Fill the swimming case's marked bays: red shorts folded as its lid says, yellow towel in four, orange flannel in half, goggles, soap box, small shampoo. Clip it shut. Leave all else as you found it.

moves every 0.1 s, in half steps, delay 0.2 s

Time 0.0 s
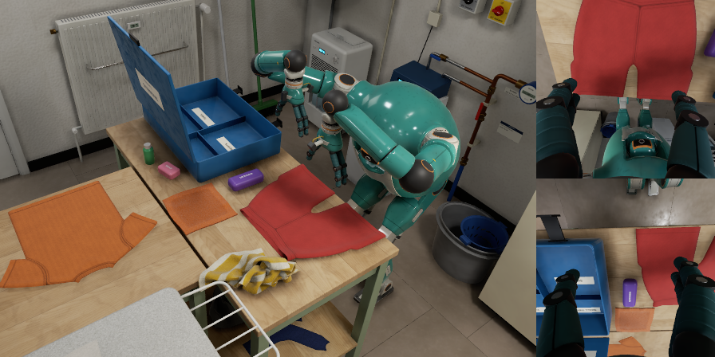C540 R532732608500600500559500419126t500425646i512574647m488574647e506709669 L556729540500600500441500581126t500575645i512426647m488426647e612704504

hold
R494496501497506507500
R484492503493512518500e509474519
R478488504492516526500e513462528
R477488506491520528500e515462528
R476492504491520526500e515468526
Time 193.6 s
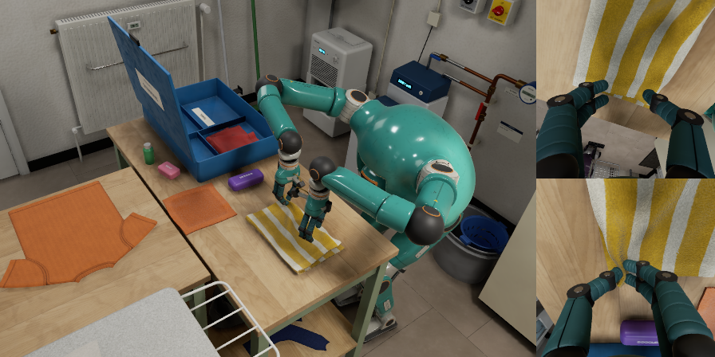C540 R528772549500600500419500441000t500489646i512504646m488504647e511708622 L547759502500600500556500583048t500533646i512468647m488468646e605703455

R491510496
R491510494
R493508493
hold
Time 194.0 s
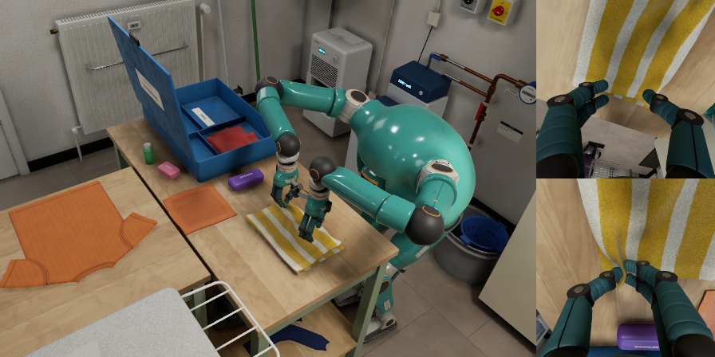C540 R527774549500600500419500441000t500489646i512504646m488504647e511710621 L547759502500600500556500583048t500533646i512468647m488468646e605703455

R498502498
hold
hold
R502490500
R504478501
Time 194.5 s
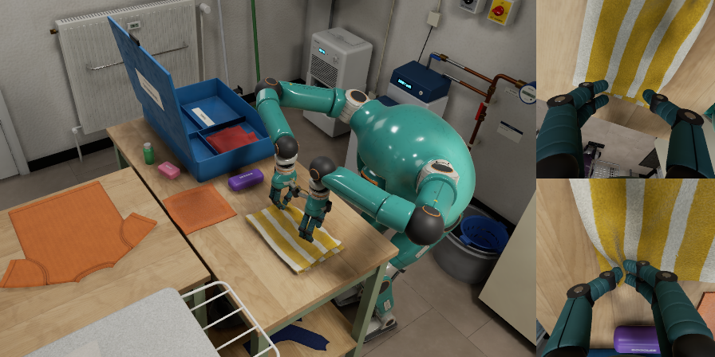C540 R526774548500600500419500441000t500489646i512504646m488504647e511710620 L547759502500600500556500583048t500533646i512468647m488468646e605703455

R504472501
R505474503t500533479m500473484
R507480505t500524486i500485491m500483490
R512488510t500512495i500496497m500495496
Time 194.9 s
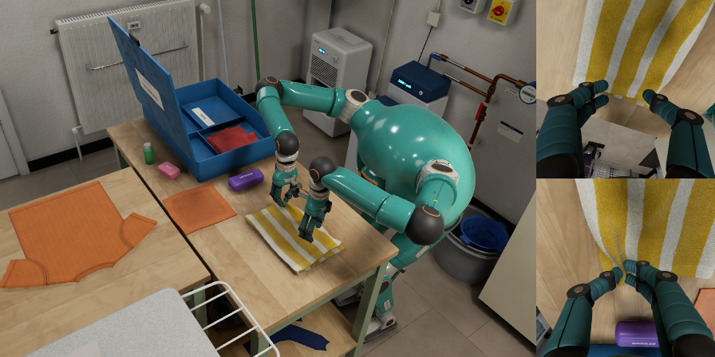C540 R527769548500600500419500441000t500489646i512504646m488504647e511708621 L547759502500600500556500583048t500533646i512468647m488468646e605703455

R514494512t500493499i500513500m500513499
R512496510t500482500i500523500m500523499
R507496505t500474499i500530499m500530498
R502498502t500483500i500518500m500519500
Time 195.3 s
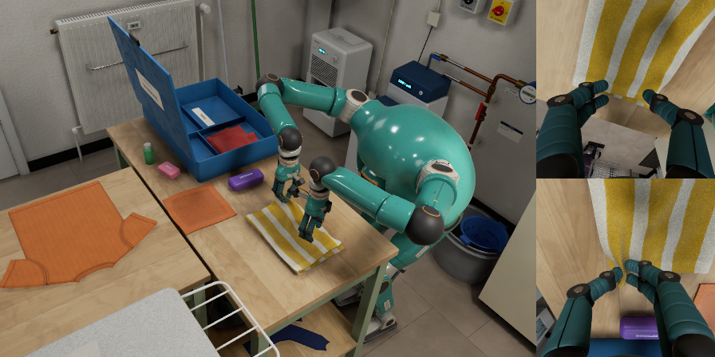C540 R529768550500600500419500441007t500486645i512511646m488511646e512707622 L547759502500600500556500583048t500533646i512468647m488468646e605703455

Rt500494500i500507500m500507500
Rm500500501
R500500500500498500500i500499500 L498500498500498500500
R503498495500488500500e503492495 L489500496500490500500
